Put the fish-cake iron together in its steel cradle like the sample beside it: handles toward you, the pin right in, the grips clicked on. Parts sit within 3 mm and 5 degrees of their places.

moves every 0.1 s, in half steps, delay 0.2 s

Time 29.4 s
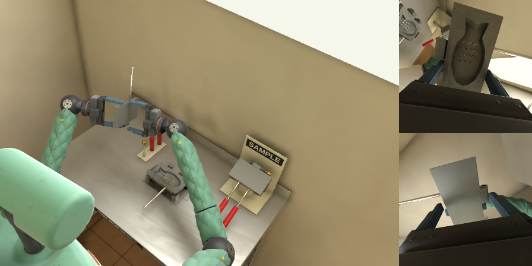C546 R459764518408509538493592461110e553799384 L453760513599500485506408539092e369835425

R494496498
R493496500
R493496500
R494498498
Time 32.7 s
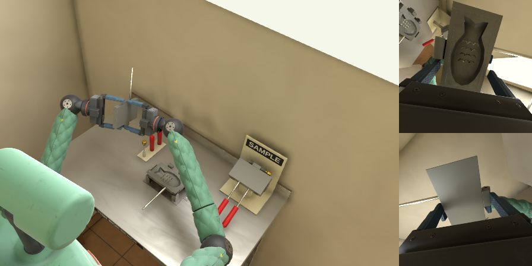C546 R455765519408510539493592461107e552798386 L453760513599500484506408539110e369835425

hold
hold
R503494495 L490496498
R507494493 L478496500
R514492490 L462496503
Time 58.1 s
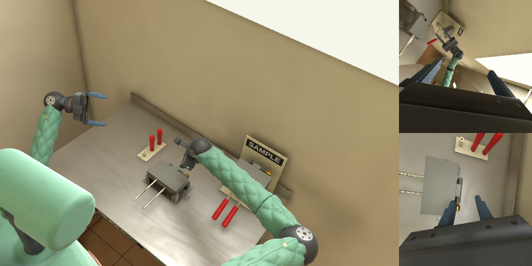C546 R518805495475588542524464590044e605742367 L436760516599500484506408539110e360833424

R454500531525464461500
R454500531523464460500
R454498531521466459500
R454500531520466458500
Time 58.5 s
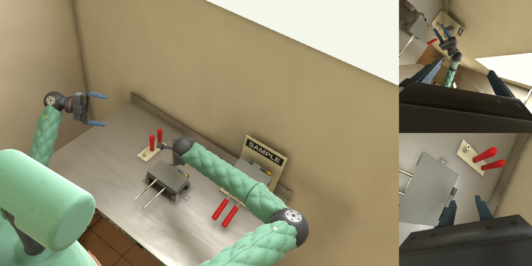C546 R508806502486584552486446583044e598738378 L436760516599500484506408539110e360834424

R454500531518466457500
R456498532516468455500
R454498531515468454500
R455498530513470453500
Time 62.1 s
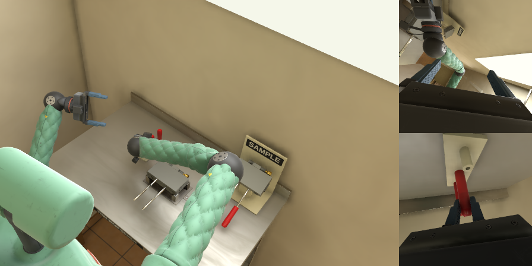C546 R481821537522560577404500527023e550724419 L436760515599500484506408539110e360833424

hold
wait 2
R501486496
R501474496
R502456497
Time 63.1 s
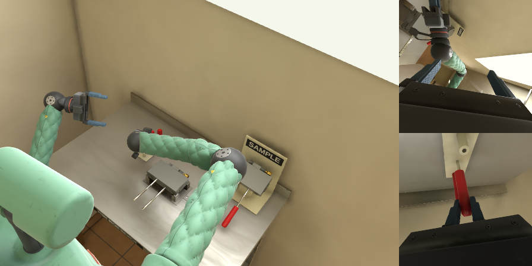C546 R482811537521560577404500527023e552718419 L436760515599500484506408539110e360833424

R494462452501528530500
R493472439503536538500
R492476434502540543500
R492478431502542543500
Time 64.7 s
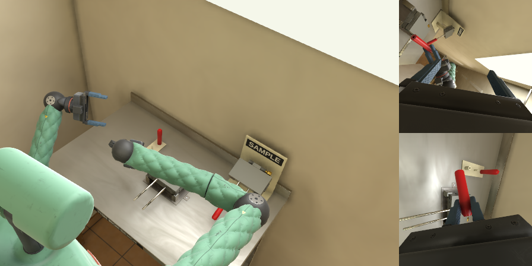C546 R475797486521581554522442578023e575749399 L436760515599500484506408539110e360833424

R491506428500554532500e501528488
R490504430501554530500e506504495
R490502430501554530500e510480500
R490506430499552529500e510480500
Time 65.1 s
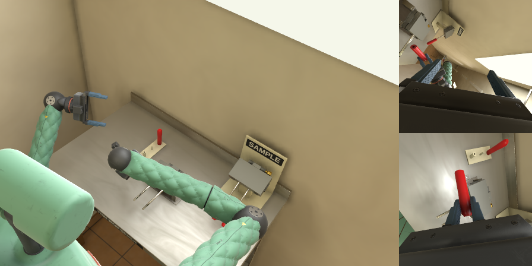C546 R473798472521586547563452561023e575761394 L436760515599500484506408539110e360834424

R490508430499554526500e508488498
R491512428499556526500e507490497
R490514430500556524500e508494496
R491518428500556524500e509496494
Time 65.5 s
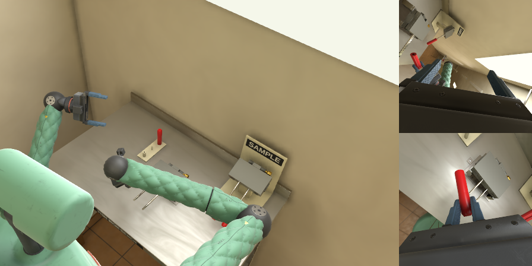C546 R471800457520590539590467530023e577758393 L436760515599500484506408539110e360834424

R490522430500556522500e507498497
R492526431498558520500e502502497
R490528430498558520500e503502495
R490530430499556519500e504518488
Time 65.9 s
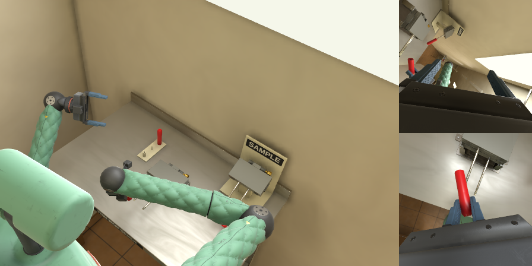C546 R469805442519593531598484489023e579757393 L436760515599500484506408539110e360834424

R491530433499556519500e506516487
R497534452499546516500e507520483
R507536473499534512500
R511534495498518506500
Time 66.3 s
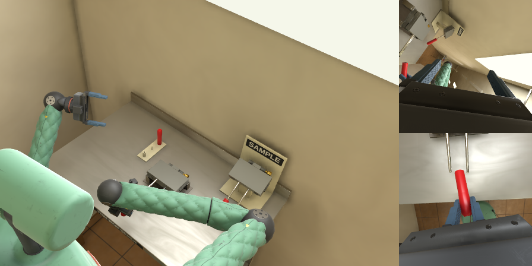C546 R467812429516596523587497450023e580759391 L436760515599500484506408539110e360833424

R513526506
R507512507
hold
hold
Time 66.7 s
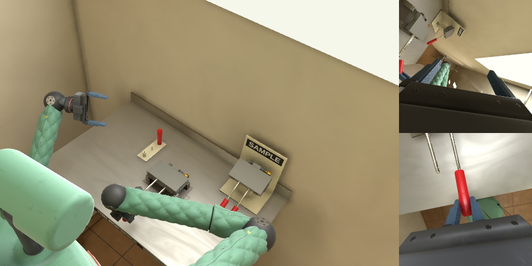C546 R469819428515597520580500440023e582764386 L436760516599500484506408539110e360833424

hold
R503502499
R505510503500502500500
R505512503
R503508502
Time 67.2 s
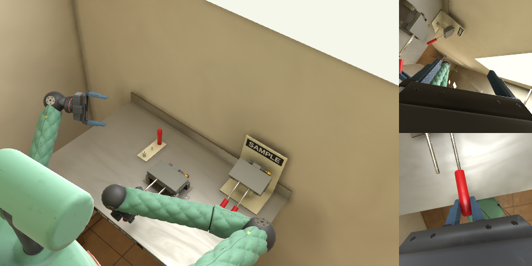C546 R469820429515597520580500441023e582765386 L436760515599500484506408539110e360833424

R503504502
R502502501
R501502498
R501502498
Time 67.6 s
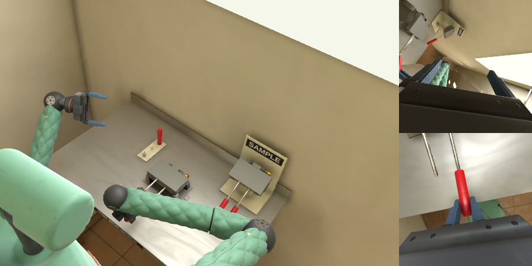C546 R470822430515597520580500440023e582766385 L436760516599500484506408539110e360833424

R503502499503500499500
R501504498504500498500
R501508496513500492500
R499514497519500486500e486492520
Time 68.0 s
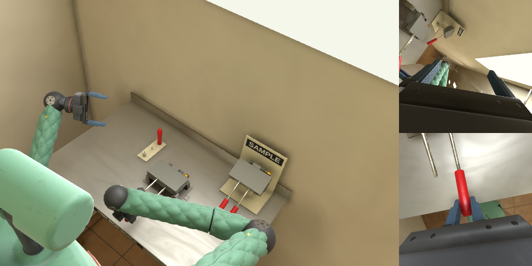C546 R470823430515597521580500440023e582766385 L436760515599500484506408539110e360833424

R498516496524500483500e480472535
R499516497524500483500e474452548
R503516499524500483500e471444553
R503514502521500483500e466448552
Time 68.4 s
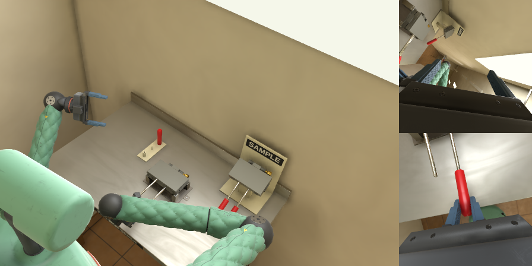C546 R470826430524591533580501440023e579764389 L436760515599500485506408539110e360833424

R502506501512500489500e477466533
R501500498
hold
hold
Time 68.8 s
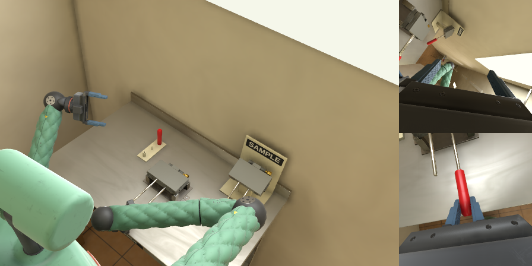C546 R470829431534582546580500440023e573754399 L436760516599500484506408539110e360833424

hold
hold
R501498498
R501500498
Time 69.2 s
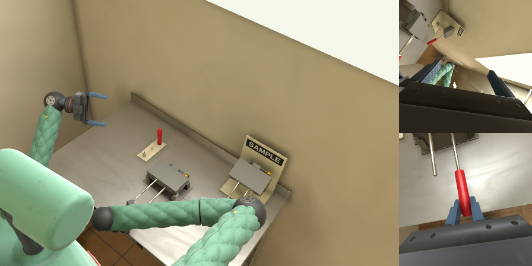C546 R471829431534582546580500440023e573754399 L436760515599500484506408539110e360833424

hold
R501500496500500500500
hold
R499498497
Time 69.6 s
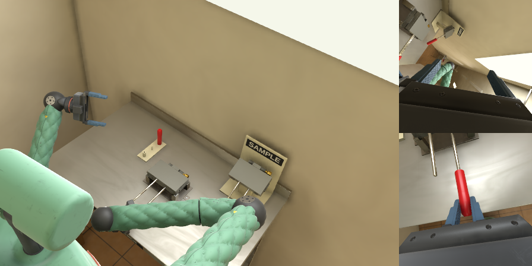C546 R471830431534582546580500440023e573754399 L436760515599500485506408539110e360833424

R503498499e501490503
R507498505500500500500e502476508
R511500512e501462513
R516500519e501456513
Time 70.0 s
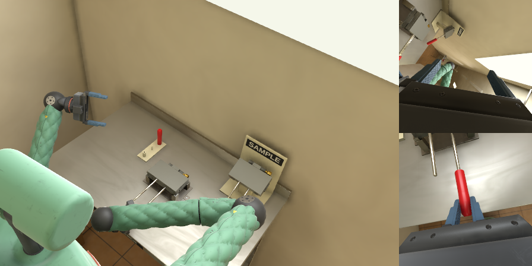C546 R471830431534582546580500440023e573753400 L436760515599500484506408539110e360833424

R518500523500500500500e507468505
R520500524501500498500e512484496
R520500521e512490494
R515500517e511492495
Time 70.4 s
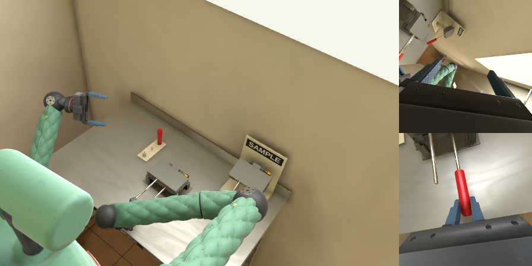C546 R474830435535581547580500440023e573745402 L436760515599500484506408539110e360834424

R511498512
R510498510
R509498508
R509500508502500501500
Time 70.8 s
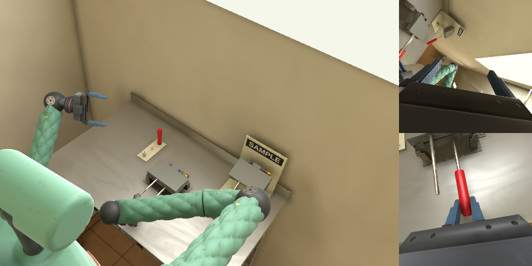C546 R477830440536581547580500440023e574743401 L436760515599500484506408539110e360834424

R510500510
hold
hold
hold
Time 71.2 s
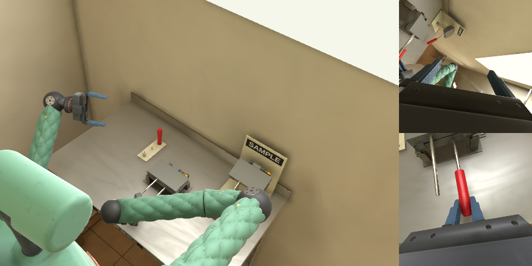C546 R477830440535581547580500440023e575743401 L436760515599500485506408539110e360834424

hold
R507498505
R503498499
R499498497
R499498494
R498498492
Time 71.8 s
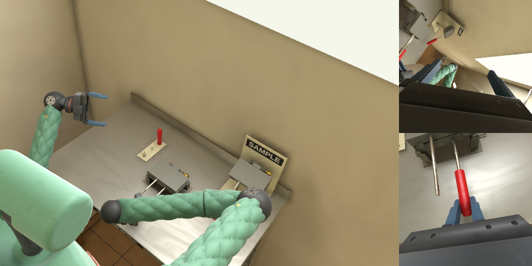C546 R477830440535581547580500440023e575743401 L436760516599500484506408539110e360834425

R497498491
hold
hold
hold
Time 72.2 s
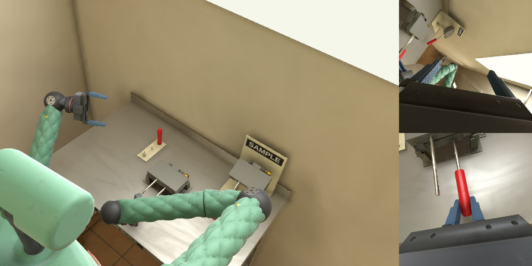C546 R477830440535581548580500440023e575743401 L436760516599500484507408539110e360834424

hold
R499496497500500500500
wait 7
R501498498500500500515
hold
hold
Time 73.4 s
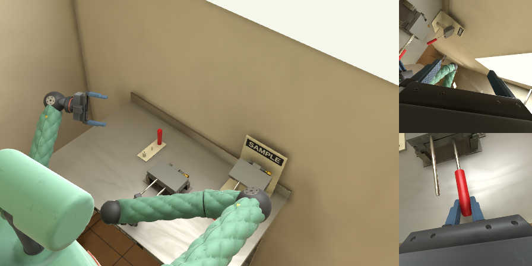C546 R477830440535581547580500440023e575744401 L436760515599500484506408539110e360834424

hold
hold
hold
R496490492
R494480488
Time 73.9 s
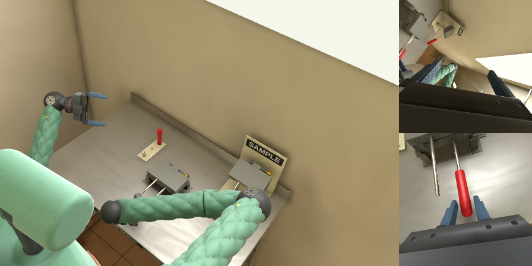C546 R477830440535581547580500440038e575744401 L436760516599500484506408539110e360834424

R493464485
R493450485500500500506
R493444493502502504500e507476500
R495440507503506509500e513474495
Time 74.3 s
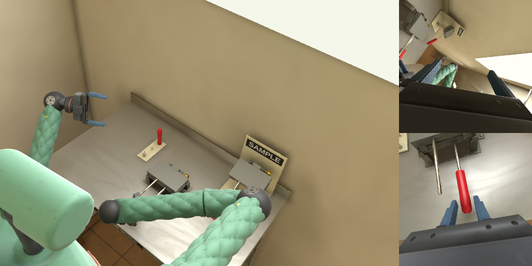C546 R476826438535581547580500440038e575742401 L436760515599500484506408539110e360834424

R505446535508514523500e532488476
R513450562513522534500e549506458
R517456580516528543500e550522449
R520458590516530547500e548532445
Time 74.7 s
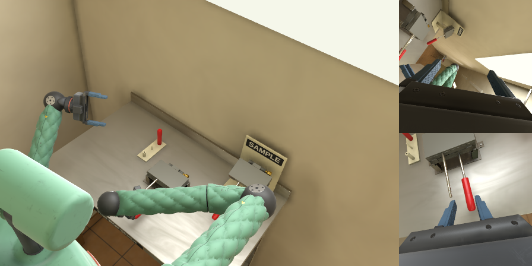C546 R475815441531582548576509436044e579738399 L436760515599500484506408539110e360834424

R519464591515530549500e538542449
R519470591515530549500e530548453
R519476591512530550500e522552457
R518482590509530550500e513556463
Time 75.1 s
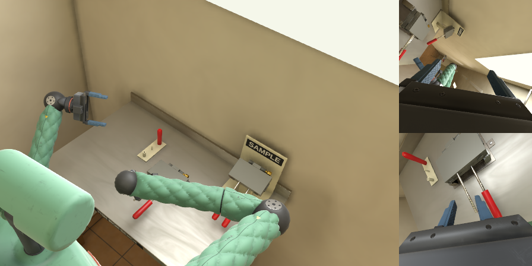C546 R479806460514584552553538424044e588744388 L436760515599500485507408539110e360834424

R518484590506528551500e503558471
R519488591503528551500e493560478
R520490590502530550500e487560484
R518492590501530552500e481554492
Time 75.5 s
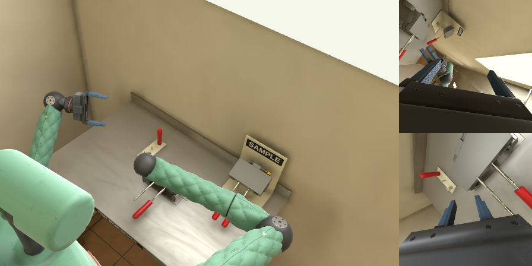C546 R483802480495583556518556419044e592754381 L436760515599500485506408539110e360834424

R517494587498528552500
R519496589495526553500
R519502589491526552500e462548513
R518508590488526552500e455544520
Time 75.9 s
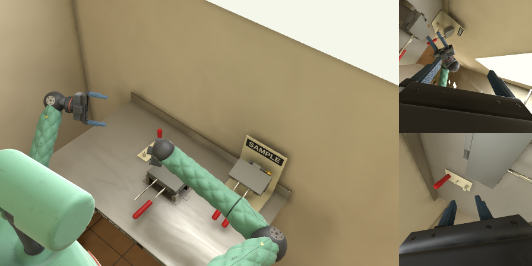C546 R488801500477578558478554419044e589766378 L436760515599500484506408539110e360834424

R516512589486524551500e447546524
R518518586486524551500e442546528
R518522586485522550500
R515522576486520544500
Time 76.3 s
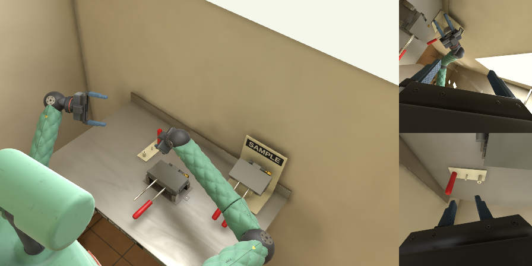C546 R492802519459571557447532422044e581775381 L436760516599500485506408539110e360834424

R512518557489516534500
R506512533494510523500
R503502514
R502498501501502503500
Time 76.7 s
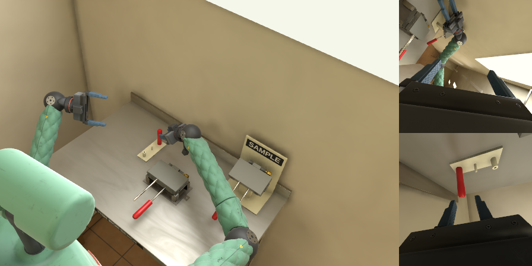C546 R496808536446562557430504429044e570782386 L436760516599500484506408539110e360834424

hold
hold
R496504502
R490512508
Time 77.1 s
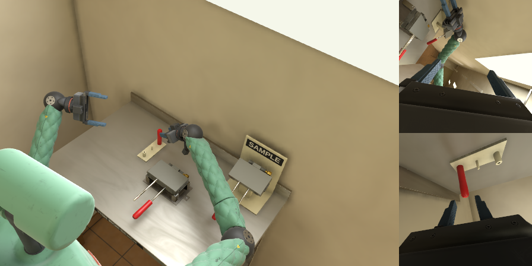C546 R496808538444560557428500430044e568783387 L436760515599500484506408539110e360834424

R483524515
R479532520
R478532521
R478528521
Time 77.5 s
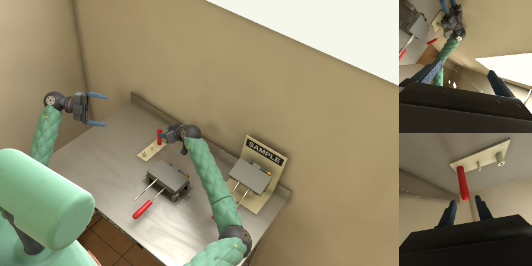C546 R494811540444560557429500430044e565784388 L436760515599500485506408539110e360834424

R480522518
R483516515
R488510511
R491504506
